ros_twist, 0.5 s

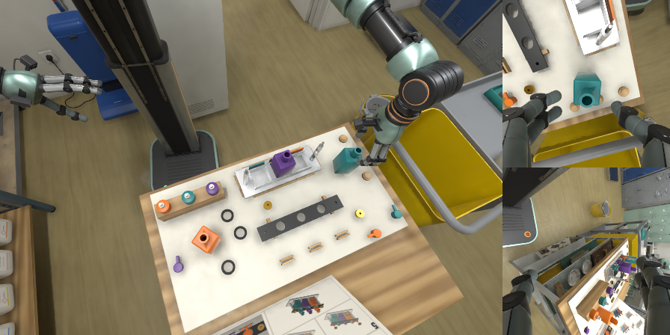R 188 -75 196, -3 76 -65, 1 65 76, 126, tips 0 -75 146, 12 74 147, -12 74 147. L 403 628 159, 0 0 -100, -99 17 0, 65, tips 0 42 145, 12 -41 147, -12 -40 147. Base. Camera 628 252 692, -37 11 -92, 18 98 5

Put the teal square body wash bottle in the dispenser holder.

right_twist: {linear: {x: 0.000, y: 0.000, z: 0.000}, angular: {x: 0.00, y: 0.00, z: 0.00}}
right_gripper: {position: 0.126}
right_thumb: {thumb_x: 0.000, thumb_y: 0.000, thumb_z: 0.000}
right_index: {index_x: 0.000, index_y: 0.000, index_z: 0.000}
right_middle: {middle_x: 0.000, middle_y: 0.000, middle_z: 0.000}
left_twist: {linear: {x: -0.001, y: 0.000, z: -0.106}, angular: {x: 0.00, y: 0.00, z: 0.02}}
left_gripper: {position: 0.066}
left_thumb: {thumb_x: 0.000, thumb_y: 0.000, thumb_z: 0.000}
left_index: {index_x: 0.000, index_y: 0.000, index_z: 0.000}
left_middle: {middle_x: 0.000, middle_y: 0.000, middle_z: 0.000}
cmd_vel: {linear: {x: 0.000, y: 0.000}, angular: {z: 0.000}}
